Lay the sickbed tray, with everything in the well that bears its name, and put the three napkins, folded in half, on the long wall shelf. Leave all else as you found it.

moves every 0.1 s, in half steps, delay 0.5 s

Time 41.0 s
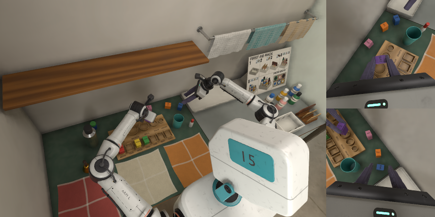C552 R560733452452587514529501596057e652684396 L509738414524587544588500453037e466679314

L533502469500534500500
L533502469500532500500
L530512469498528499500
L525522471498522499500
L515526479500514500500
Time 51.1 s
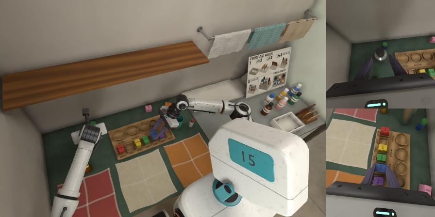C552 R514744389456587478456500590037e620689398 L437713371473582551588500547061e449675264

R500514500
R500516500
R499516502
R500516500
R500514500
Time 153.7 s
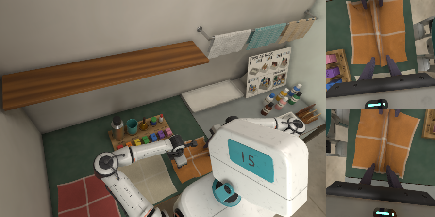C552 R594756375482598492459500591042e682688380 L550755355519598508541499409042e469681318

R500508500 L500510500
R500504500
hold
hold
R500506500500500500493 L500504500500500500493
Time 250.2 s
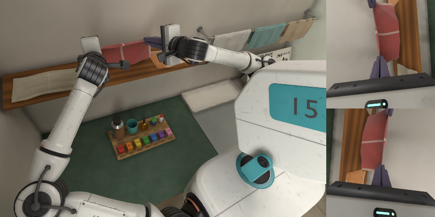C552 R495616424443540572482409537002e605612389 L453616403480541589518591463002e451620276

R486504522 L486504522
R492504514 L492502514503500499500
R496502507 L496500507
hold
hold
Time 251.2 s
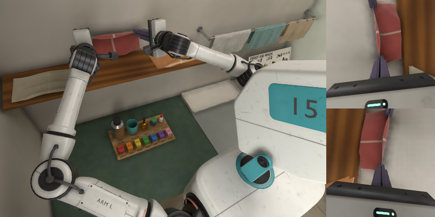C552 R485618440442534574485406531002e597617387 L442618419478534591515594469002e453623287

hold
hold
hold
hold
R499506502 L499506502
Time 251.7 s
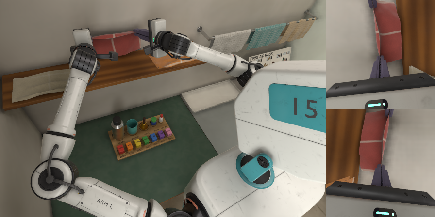C552 R485618440442534574485406531002e597617387 L442618419478534591515594469002e453623287

R498514503 L499514502
R500520500 L501520498
R504522493 L502520492e495500485
R507522488498498499500 L506518490497500501500e496498484
R508520486497500498500 L508518486
R508520484497500498500 L507520485497500498500
R506520483 L508520484
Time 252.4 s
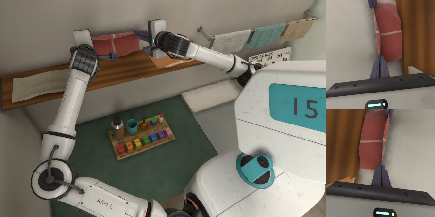C552 R485620441442534574485406531002e597618387 L442619420478534591515594468002e453623287

R508518484497500498500 L509516482497502498500
R510518483 L509516482
R509518482497500498500 L509516482497500498500
R509518482 L509520482
R509516482497500498500 L509520482497500498500
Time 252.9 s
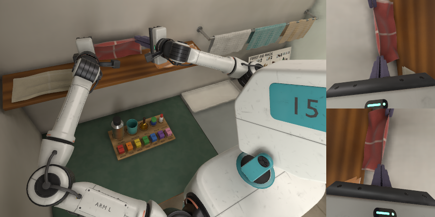C552 R486625438442536573484407533002e599620389 L443625417478536591516593467002e452624284

R510518483 L509518482
R509518482497500498500 L509518482497500501500
R508518484 L508518484496500500500
R508518484496500500500 L508518484
R508518484 L510518483497500498500
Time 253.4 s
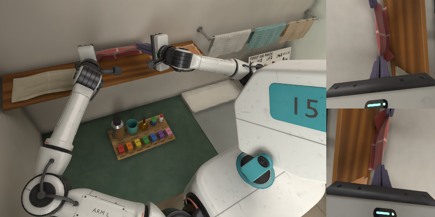C552 R489630433442538572483408535002e602621391 L446630411479539590517592464002e450626279

R508516484498500499500 L509518482
R508516484497502498500 L508516484497500498500
R508516484 L508516484
R508516484498500499500 L508516484498500499500
R508516484498500499500 L507516485498500499500
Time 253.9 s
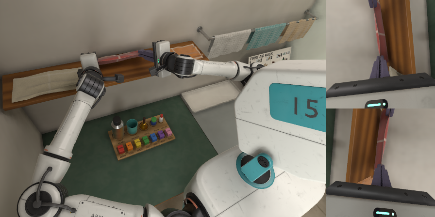C552 R491636427443541571482409538002e604623392 L449635406480542589518591462002e449628274

R507514485497500498500 L507514485
R506514487 L507514485498500499500
R507514485498500499500 L506514487497500498500
R508514486498500499500 L506514487
R507512488 L506514487
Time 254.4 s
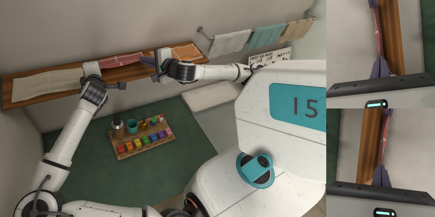C552 R493640423443543570481410540002e605623393 L451640402480544588519590460002e448629271

R505512489498500499500 L506512487498500499500
R503510490 L505508489
R503506495 L503504495
R502506497
hold
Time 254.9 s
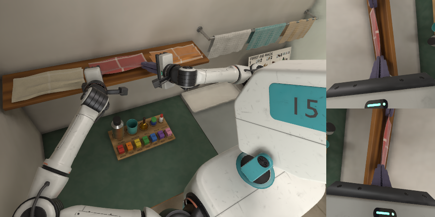C552 R495644419444545569480411542002e605625393 L452644398480545587520589458002e448630268

hold
R501502498497500498514 L502498501498500499514
R500500500497500498512 L501496503498500499512
R500496500 L500492504
R499492502500500500500 L498490503
hold
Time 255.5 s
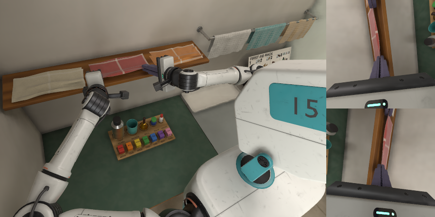C552 R496645417444545569480411541002e606625393 L453645396481546587520588458002e448631266

R499500497 L501498498
R502498492 L503496495
R506496487 L503492490
R507492485500500500504 L507490485
R508488484 L508490484499500502505
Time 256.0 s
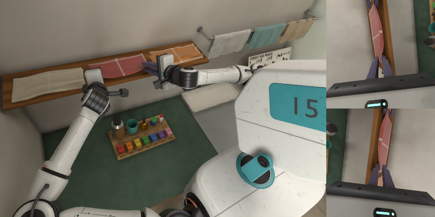C552 R496644418444546569480412542013e606624393 L453644396481547586521588457014e448631267

R508488484 L508488484
R509488482500500500503 L509488482500500500503
R509488482 L509490482
R508488484 L509490482
R508488484 L509488482
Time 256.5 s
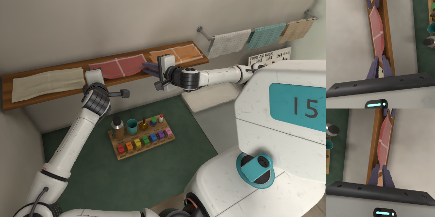C552 R497643415444546569480412542014e606624393 L455642394481547586521588457014e448630265

R508490484 L508488484
R507492485500500500504 L507492485
R505494489 L505494489
R503496495 L503496495500500500504
hold
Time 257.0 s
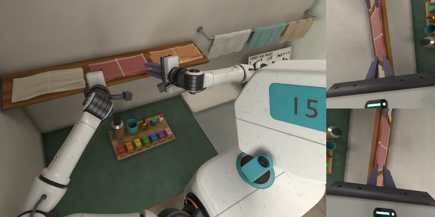C552 R500640410444546569480412542017e606621393 L457639389481547586520588457017e448630262

R500500500500500500497
hold
L500502500500500500497
hold
hold
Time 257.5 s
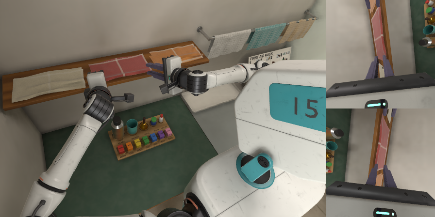C552 R501638407444546569480412542021e607620392 L458637386480547586520588457017e448630260

hold
hold
hold
R505498499500500500506 L505498499500500500506e500494496
R514498497500500500516 L512496496500500500516e502488497
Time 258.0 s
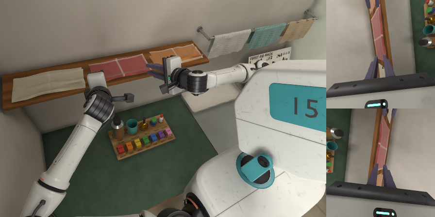C552 R501638407444546569480412542018e607620392 L458637386480547586520588457018e448630260

R522494495 L520494494e501492498
R526494492500500500531 L526494492500500500525
R532494489 L534492490
R538492488498500499530 L538492488500500500516
R540490489 L541490487
R540492489500502500516 L541490490500500500516
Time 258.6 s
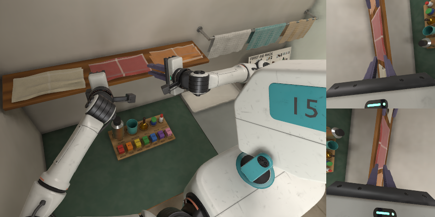C552 R503637407444546569480412542018e608620393 L460637385480546586520588457033e448628259

R540492489 L541492490
R540492489500500500514 L540492489500500500514
R540492489 L540492489
R538492488499500497510 L538492488498500499510
R531492491 L532492489
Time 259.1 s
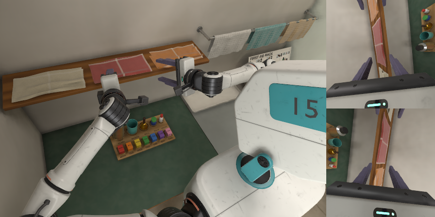C552 R513635404444546569480412542075e615618394 L470634382480546587520588458075e449627260

R526494492500500500505 L526494492500502500505
R520496494 L519498495
R514498497 L514498497500500500500
R507498500 L508498498
hold
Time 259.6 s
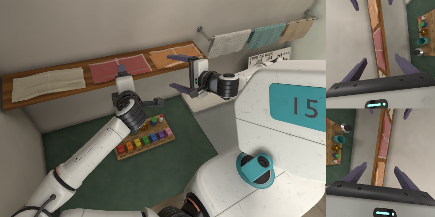C552 R524633401444546569479412542105e623617395 L481632379480547586521588457105e449624264

hold
hold
hold
hold
hold
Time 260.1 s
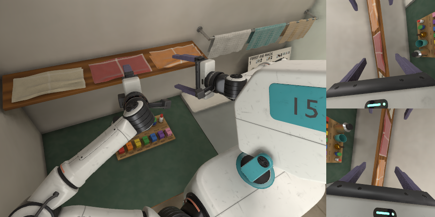C552 R528632400444546569480412542110e627617395 L485631378481546586521588457110e450622266

hold
hold
hold
hold
hold
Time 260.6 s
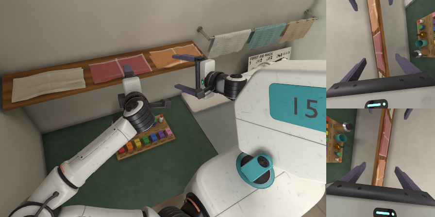C552 R528632400444546569479412542110e627617395 L485631378481547586520588457110e450622266

hold
hold
hold
hold
hold
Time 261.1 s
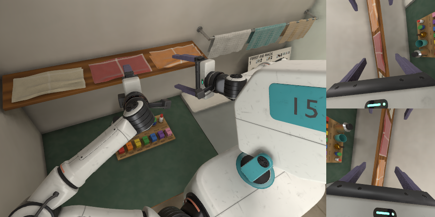C552 R528632400444546569479412542110e627617395 L485631378481547586520588457110e450622266

done
